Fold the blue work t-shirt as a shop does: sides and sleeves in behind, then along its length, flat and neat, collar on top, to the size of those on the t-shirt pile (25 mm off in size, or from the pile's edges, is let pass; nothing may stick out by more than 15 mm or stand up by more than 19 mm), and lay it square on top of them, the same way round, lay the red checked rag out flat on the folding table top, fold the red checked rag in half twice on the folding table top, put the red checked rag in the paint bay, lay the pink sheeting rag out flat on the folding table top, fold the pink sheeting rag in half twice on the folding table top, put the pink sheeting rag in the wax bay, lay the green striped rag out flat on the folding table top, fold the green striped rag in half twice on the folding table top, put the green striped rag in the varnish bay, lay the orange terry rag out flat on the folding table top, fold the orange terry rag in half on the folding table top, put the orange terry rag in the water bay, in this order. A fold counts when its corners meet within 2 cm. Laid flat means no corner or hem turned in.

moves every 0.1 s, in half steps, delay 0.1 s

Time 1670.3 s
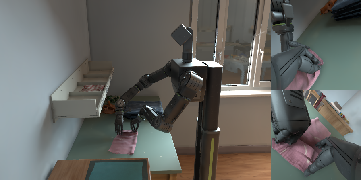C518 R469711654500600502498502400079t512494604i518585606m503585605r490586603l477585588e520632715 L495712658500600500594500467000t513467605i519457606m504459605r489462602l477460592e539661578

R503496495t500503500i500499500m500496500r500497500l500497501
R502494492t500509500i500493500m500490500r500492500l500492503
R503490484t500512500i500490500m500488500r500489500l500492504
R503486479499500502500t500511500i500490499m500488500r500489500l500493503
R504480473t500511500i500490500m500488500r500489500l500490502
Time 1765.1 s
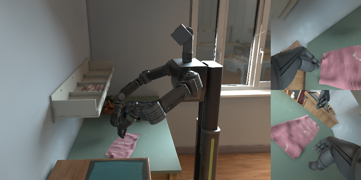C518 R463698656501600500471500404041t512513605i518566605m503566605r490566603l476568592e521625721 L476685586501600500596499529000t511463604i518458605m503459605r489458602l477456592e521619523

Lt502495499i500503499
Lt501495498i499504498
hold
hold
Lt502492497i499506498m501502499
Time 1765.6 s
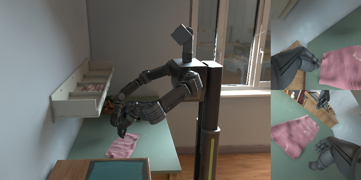C518 R463698656501600500471500404041t512513605i518566605m503566605r490566603l476568592e521625721 L476685586501600500596499529000t512461604i518457605m504458605r489458602l477456592e521619523

Lt502490496i499507497m501503498
hold
Li499508497
Lt502489496i499509497
Lt502488495m500504498
Lt502490496i499508497m500503498
Lt502493498i499507498m500503499
hold
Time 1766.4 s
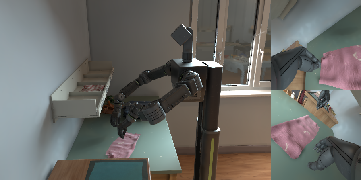C518 R463698656501600500471500404041t512513605i518566605m503566605r490566603l476568592e521625721 L476685586501600500596499529000t512461604i519457606m504458605r489458602l477456592e521619523

Lt502494498i498506498m500502499
Lt501500500i499501500m500501500
Li499501500
Lt501498499i500503499m500501499
Lm500501499
Lt501496499m500501499
Lt502492497i499506498m500502499
hold
Lt501495498i499505498
hold
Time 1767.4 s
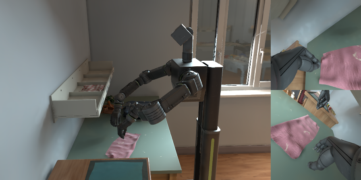C518 R463698656501600500471500404041t512513605i518566605m503566605r490566603l476568592e521625721 L476685586501600500596499529000t511462604i518458606m503458605r489458602l477456592e521619523

hold
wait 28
L504500500500504500500t502495499i499502500m500501500r500499500l500499500
L505500498500508500500t502505501i500490502m500491501r499491501l498491502e498484495
L510502493501514498500t501523502i501477502m500479502r499476502l498478502
L511504490501518498500t501533500i501468500m500466501r499473500l501474500
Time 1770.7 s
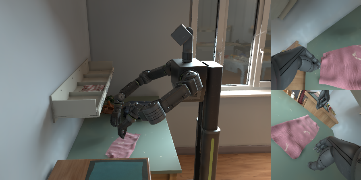C518 R463698656501600500471500404041t512513605i518566605m503566605r490566603l476568592e521625721 L476685585501600500597499525005t512468605i518450607m503450606r489449604l475447594e521617523

L515510487500524496500t500529499i500478499m501476499r501475499l501479498
L516512485501530494500i499486498m501486498r501486498l501488498
L517514483501532494500m500495498r501493499l501492498
L517514483501534494500
L518518484501534494500
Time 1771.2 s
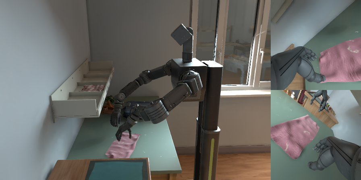C518 R463698656501600500471500404041t512513605i518566605m503566605r490566603l476568592e521625721 L479687583504600500600496508059t512497604i518425606m503425605r489424602l476425592e525615517

L517522483500534491500
L518526486500532491500
L518532486501532494500
L519538487501530494500
L518542486500526496500e505498494
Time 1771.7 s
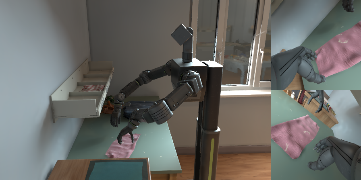C518 R463698656501600500471500404041t512513605i518566605m503566605r490566603l476568592e521625721 L482693580509600498598490484060t512497604i518425605m503424605r489424602l477423591e529614514

L518546489500518496500e502506501
L517548492501512498500
L515550496
L512550497
L510548498
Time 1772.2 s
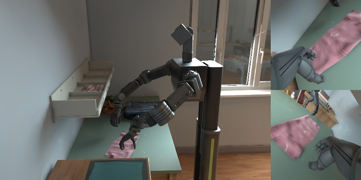C518 R463698656501600500471500404041t512513605i518566605m503566605r490566603l476568592e521625721 L485703578511599497596488473060t512497604i518425605m503424605r489424602l477423591e530617514

L508542497
L508534497
L507524499
hold
hold
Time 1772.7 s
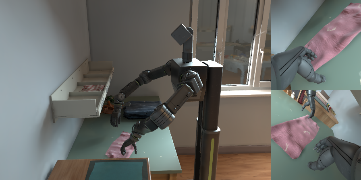C518 R463698656501600500471500404041t512513605i518566605m503566605r490566603l476568592e521625721 L487711578511599497596488473060t512497604i518425605m503424605r489424602l477423591e531622516

hold
hold
L505498498498500499500
L511496496499498497500
L513496495
L515498496
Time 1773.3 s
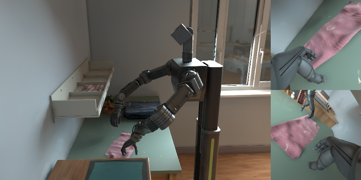C518 R463698656501600500471500404041t512513605i518566605m503566605r490566603l476568592e521625721 L488711577512599497596487474060t512497604i518425605m503424605r489424602l477423591e531622515

L518498495
L520498496
L520498494
L519500493
L518500495
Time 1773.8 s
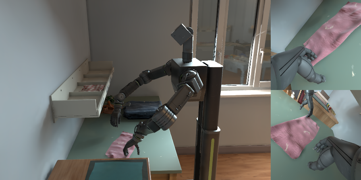C518 R463698656501600500471500404041t512513605i518566605m503566605r490566603l476568592e521625721 L491710576512599497596487474060t512497604i518425605m503424605r489424602l477423591e533622513

L517498497
L515498496
L513500495
L511500496e498496499
L510500498
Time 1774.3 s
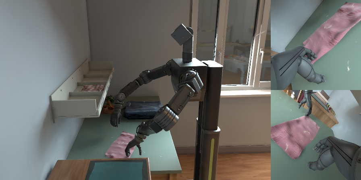C518 R463698656501600500471500404041t512513605i518566605m503566605r490566603l476568592e521625721 L494711575512599497596487474060t512497604i518425605m503424605r489424602l477423591e535622512

hold
hold
hold
R502498492 L500496500
R502498481 L500494500499500502500
R499498464 L500490500
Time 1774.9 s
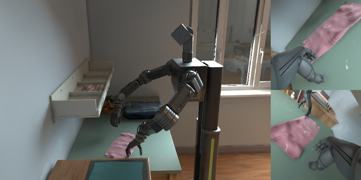C518 R463698654501600500471500404041t512513605i518566605m503566605r490566603l476568592e520625720 L494710575512599497596487474060t512497604i518425605m503424605r489424602l477423591e534621512

R498498448 L501486498
R496496432502502501500 L501484498501502503500
R496496419e466500451 L501484498
R495494412e463500443 L499484497
R492496408e463502437 L497486496499500502500
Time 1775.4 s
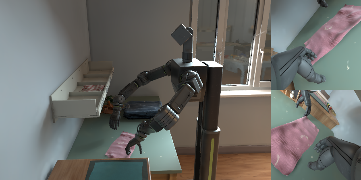C518 R462698641501600501470501404041t512513605i518566605m503566605r490566603l476568592e515626712 L494707575511599497596489473060t512497604i518425605m503424605r489424602l477423591e535620511

R490496407501500503500 L493488497
R490498407505500503500 L489490499
R490500407509498504500 L482492500
R490502407514498504500 L478492501
R490502407518498504500 L473492501
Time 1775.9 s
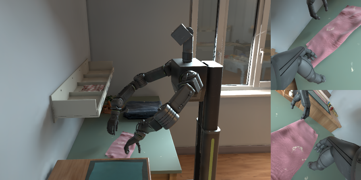C518 R460698622500600505471505404041t512513605i518566605m503566605r490566603l476568592e508626697 L491706575510599496596489473060t512497604i518425605m503424605r489424602l477423591e534618511

R490502407521498503500 L469492501
R491502414521498503500 L469494501
R493500424521498503500e485488396 L471496500
R496500443516498503500e490488413 L478498501
R499498460513498501500 L484498501
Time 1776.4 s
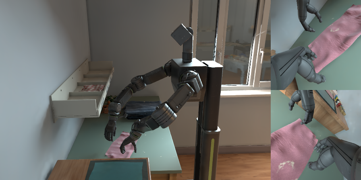C518 R458699605498598520472518406041t512513605i518566605m503566605r490566603l476568592e504625676 L485705574511599496596489473060t512497604i518425605m503424605r489424602l477423591e532618513

R499498478 L490498502
R502498492504500502500
hold
hold
hold
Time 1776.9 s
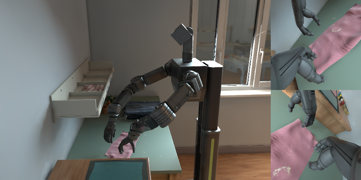C518 R457699603497597523472521406041t512513605i518566605m503566605r490566603l476568592e504624671 L483705574510599497596489473060t512497604i518425605m503424605r489424602l477423591e531617513

hold
hold
hold
R503498504 L503498504
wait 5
Re496506503 L502496501e496502498
Re495512506 Le498506495
Re492518512 Le499512493
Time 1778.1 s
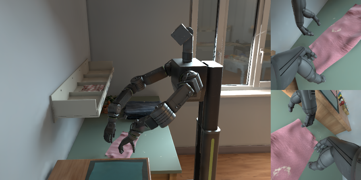C518 R457699603497597523472521406041t512513605i518566605m503566605r490566603l476568592e503625672 L483705574510599497596489473060t512497604i518425605m503424605r489424602l477423591e531618513

R501496503e492520512 Le500516491
Re491522514 Le502520490
Re490524511 Le502524490
Re490524511 Le502524490
Re493522510 Le504522491
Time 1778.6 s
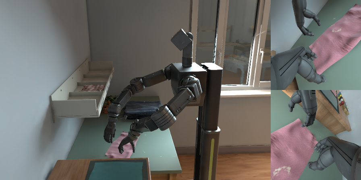C518 R457699603497597523472521406041t512513605i518566605m503566605r490566603l476568592e501629675 L483704574510599497596489473060t512497604i518425605m503424605r489424602l477423591e532622510

Re495520506 L503500504e503520493
R504500502e496518505 Le503518495
Re496514503
hold
hold
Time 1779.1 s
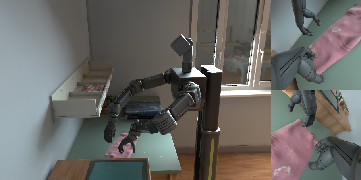C518 R457699603497597523472521406041t512513605i518566605m503566605r490566603l476568592e500632677 L484705574510599496596489474060t512497604i518425605m503424605r489424602l477423591e533625509

hold
hold
R502500496 L501500503
R502502492 L499500502
R501504483 L497502501
R501508474 L497502501
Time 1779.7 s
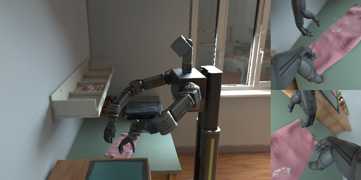C518 R457699601498597523472521406041t512513605i518566605m503566605r490566603l476568592e500632675 L483705574510599496596489473060t512497604i518425605m503424605r489424602l477423591e533625509

R501510465 L495502502
R502512459 L495502502
R501514456 L495502502
R500516453 L495502502
R500516453e518526438 L495502502
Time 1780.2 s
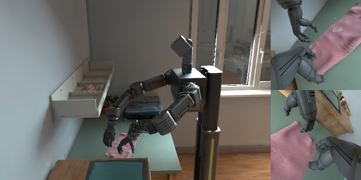C518 R457702593498597523473522406041t512513605i518566605m503566605r490566603l476568592e502635665 L482705574510599497596489473060t512497604i518425605m503424605r489424602l477423591e532626510

R500516453 L493502501
R500516458 L495502502502498501500
R499514464 L496502500
R499508473 L497500501
R500504482 L497500501
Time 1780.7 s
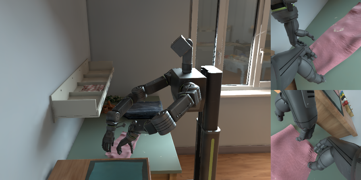C518 R456705584498597523472522406041t512513605i518566605m503566605r490566603l476568592e505638654 L480706574510599497596489474060t512497604i518425605m503424605r489424602l477423591e531626510

R501502489
hold
hold
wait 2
R503500504
R503502504 L502502501
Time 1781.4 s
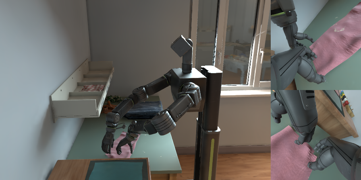C518 R456706583497597523472521406041t512513605i518566605m503566605r490566603l476568592e506638651 L480706574510599497596490474060t512497604i518425605m503424605r489424602l477423591e531626510

R502508501 L502506501
R503510499 L499508502
R504516497500498500500 L499512502
R504518497 L499512502498502499500
R502518496 L500514500
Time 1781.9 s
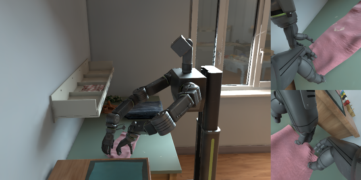C518 R456708582497597523473521406041t512513605i518566605m503566605r490566603l476568592e508640648 L480708574510599498596489474060t512497604i518425605m503424605r489424602l477423591e531627511

R501516498 L500512500
R503512499 L502508501
R504508502 L502504501499500502500
R504504502
L501500503
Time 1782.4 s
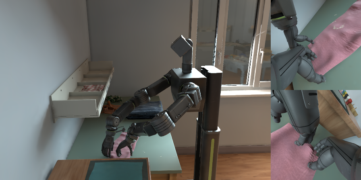C518 R456712581497597523473521406041t512513605i518566605m503566605r490566603l476568592e510641645 L480710574510599497596489473060t512497604i518425605m503424605r489424602l477423591e531628511

hold
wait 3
R503500504
R503502504
hold
hold
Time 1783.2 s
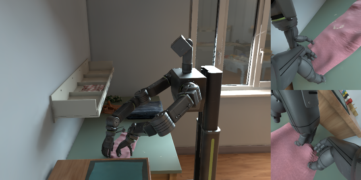C518 R456712581497597523473521406041t512513605i518565605m503566605r490566603l476568592e510641644 L479710574510599497596489473060t512497604i518425605m503424605r489424602l477423591e530628511

R505502504
hold
R505504504i500502500
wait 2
Ri500503501
hold
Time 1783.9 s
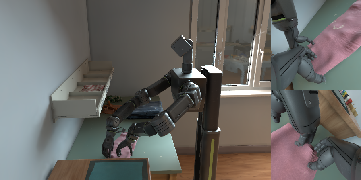C518 R456712581497597522473521406040t512512605i517565605m503566605r490566603l476568592e510641644 L480710574510599497596489473060t512497604i518425605m503424605r489424602l477423591e530628511

hold
L502502501
Ri501504501 L500504500501500498500
L499506502
hold
R502502505i501505500 L501502503
hold
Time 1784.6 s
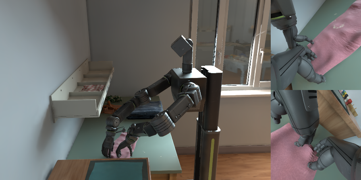C518 R456712581497597522473521406041t512512605i518565605m503566605r490566603l476568592e510641644 L479711574511599497596489473060t512497604i518425605m503424605r489424602l477423591e530629512

hold
Ri501505500
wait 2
Ri500505501
L502498501499498502500
hold
R505504504i500506500
hold
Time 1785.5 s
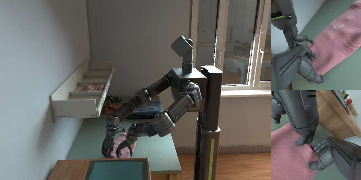C518 R456712581497597522473521406041t512512605i518565605m503566605r490566603l476568592e510641644 L479711574510599497596489474060t512497604i518425605m503424605r489424602l477423591e530629512

L505500498
R503502504 L508500497
L511500494
L511502494
L512502493
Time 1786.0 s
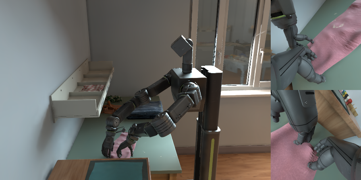C518 R456712581497597522473521406041t512512605i517566605m503566605r490566603l476568592e510641644 L481712573510599497596489474060t512497604i518425605m503424605r489424602l477423591e532629511

Ri501506501 L512502493
L511500494
L511500494
L511500494
Ri500507500 L511500494
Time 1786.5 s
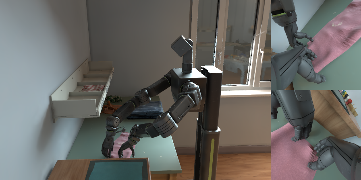C518 R456712581497597522473521406041t512512605i518566606m503566605r490566603l476568592e510641644 L483712572510599497596489474060t512497604i518425605m503424605r489424602l477423591e534629509

L509500495
hold
L504500500
hold
L502500501
hold
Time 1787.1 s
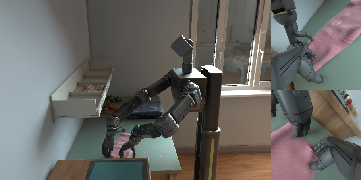C518 R456712581497597522473521406041t512512605i517566605m503566605r490566603l476568592e510641644 L484712571510599497596489474060t512497604i518425605m503424605r489424602l477423591e535629508

hold
Ri501506501 L497496505
L491492509502502501500
L482492514
Ri501506500 L476494518
L474500519500500500500
L477504516
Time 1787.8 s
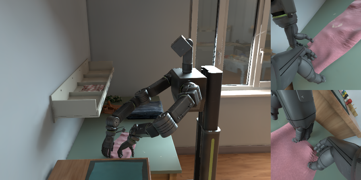C518 R456712581497597522473521406041t512512605i518566606m503566605r490566603l476568592e510641644 L481711573510599498596490473060t512497604i518425605m503424605r489424602l477423591e532629510

L486506511
R505502504 L493506506
hold
hold
hold
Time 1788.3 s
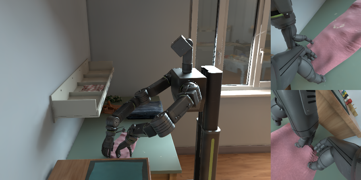C518 R456712581497597522473521406041t512512605i518567605m503566605r490566603l476568592e510641644 L479712575510599497596490474060t512497604i518424606m504425605r489424602l477423591e530630512

L502500501i500499500
Lm501499501
Ri500505500
hold
L502502501
Ri500504500
hold
R503504504i501504500 L501500503m500499500
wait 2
Ri501504501
hold
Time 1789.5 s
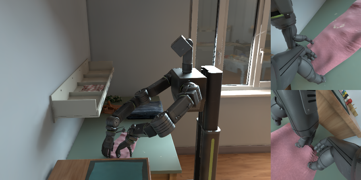C518 R456712581497597522473521406041t512512605i518566605m503566605r490566603l476568592e510641644 L479712575510599497596490474060t512497604i518424605m503425605r489424602l477423591e530630512

hold
L503502499
L505500498
R505502504 L508500497
L511500496
Ri500504500 L511502494
Ri500503500 L512502493
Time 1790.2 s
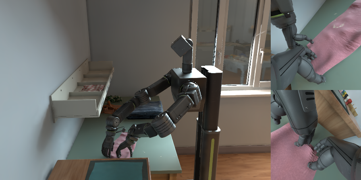C518 R456712581497597522473521406041t512512605i518567605m503566605r490566603l476568592e510641644 L480712574510600497596490473061t512497604i518424605m504423605r489424602l477423591e531630511

L514500493
L514500493m499502501
R503504504 L514502493
L511502494
R503502504 L511502494m500503500
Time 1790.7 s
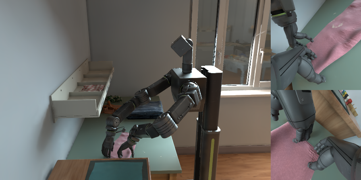C518 R456712581497597522473521406041t512512605i517566605m503566605r490566603l476568592e510641644 L482712572509600497596490473062t512497604i518424605m503422606r489424602l477423591e533630509

Ri501503501 L511502494
Lm500504500
R503504504 L505500498
hold
R505504504 Lm500503500
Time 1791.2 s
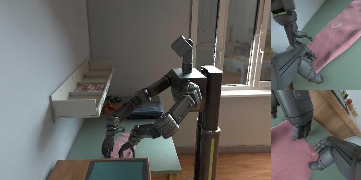C518 R456712581497597522473521406041t512512605i518566606m503566605r490566603l476568592e510641644 L483712571510600497596490473061t512497604i518424605m503425605r489424602l477423591e535630509

L502500501
R504502506
Lm500501500
hold
Ri500503500
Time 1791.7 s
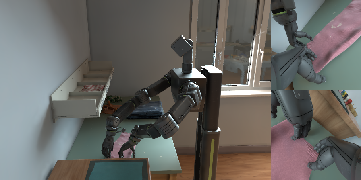C518 R456712581497597522473521406041t512512605i518566606m503566605r490566603l476568592e510641644 L483712571510599497596490474060t512497604i518424605m503425605r489424602l477423591e535629509

Lm501500500
Lm500499500
Ri500503500
L504502502
R503504504
L506500501
L507500499
L507500499
Ri501503500 L507502499
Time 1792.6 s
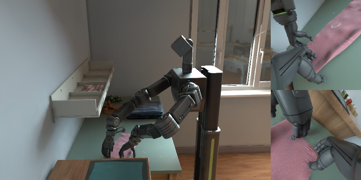C518 R456712581497597522473521406041t512512605i518566605m503566605r490566603l476568592e510641644 L484712571510600497596490473061t512497604i518424605m503424605r489424602l477423591e535630508

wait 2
L502500501
hold
L502500501
Lm500502501
hold
Lm500503501
Ri500502501 L502500501
L502496501
R505500504 L502492501
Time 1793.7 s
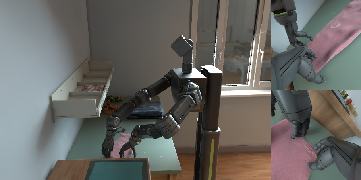C518 R456712581497597522473521406041t512512605i518566605m503566605r490566603l476568592e510641644 L485712571510600497596490473061t512497604i518424605m503425606r489424602l477423591e536629508

R503496504 L502486501
R503490504 L502482501m500500499
R504480500i500503500 L502476501m500499499
R505470498i500501500 L502474501m500498499
R505462498i500499500 L501470503
